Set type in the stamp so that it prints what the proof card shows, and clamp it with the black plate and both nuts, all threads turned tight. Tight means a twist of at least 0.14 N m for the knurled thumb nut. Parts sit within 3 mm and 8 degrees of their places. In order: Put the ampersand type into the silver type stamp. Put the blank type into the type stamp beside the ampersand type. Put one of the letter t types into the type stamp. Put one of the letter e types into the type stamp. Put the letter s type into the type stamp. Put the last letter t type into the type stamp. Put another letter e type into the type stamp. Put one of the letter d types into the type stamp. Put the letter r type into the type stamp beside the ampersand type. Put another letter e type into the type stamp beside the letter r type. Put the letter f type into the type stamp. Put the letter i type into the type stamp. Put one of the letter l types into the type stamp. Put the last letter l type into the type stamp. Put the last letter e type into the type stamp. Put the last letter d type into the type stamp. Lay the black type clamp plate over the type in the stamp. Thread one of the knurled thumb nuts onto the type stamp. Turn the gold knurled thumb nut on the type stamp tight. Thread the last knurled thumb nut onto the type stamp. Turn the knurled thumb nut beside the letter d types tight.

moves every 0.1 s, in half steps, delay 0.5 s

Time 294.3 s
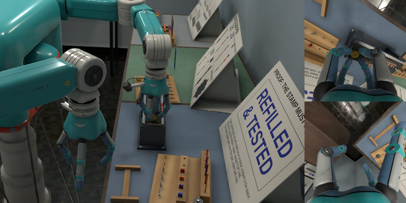C529 R467623407500600500600500500057t500465623i596500609m500535623r405500610e413570359 L504640486500600500401500511027t500520624i519500623m500480623r480500623e483581555

L498498502500382498500
L498496502500382500500
L498496500500382500500
L498496500500382500500
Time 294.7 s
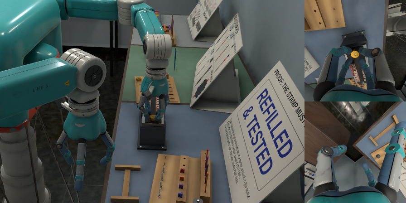C529 R467623407500600500600500500057t500465623i596500609m500535623r405500610e413570359 L504640486499600500429499430027t500521624i520500623m500480623r480500623e483580555

L498496500500382500500
L500496500500380500500
L498496500500380500500
L498496500500382500500
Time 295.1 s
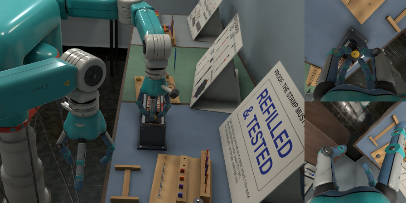C529 R467623407500600500600500500057t500465623i596500609m500535623r405500610e413570359 L504640486500600500499500400027t500521624i520500623m500480623r480500623e483579555

L498496500500382500500
L500496500500382500500
L500498502500384500500
L498498502502382500500
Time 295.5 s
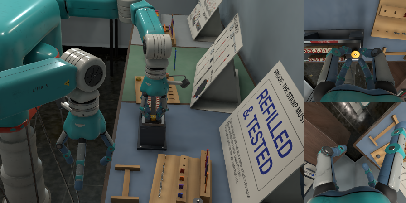C529 R467623407500600500600500500057t500465623i596500609m500535623r405500610e413570359 L504640486500600500577500436027t500521624i520500623m500480623r480500623e483578554

L498496500502380500500
L498496500500380500500
L498498500500384500500
L498504502500398500500
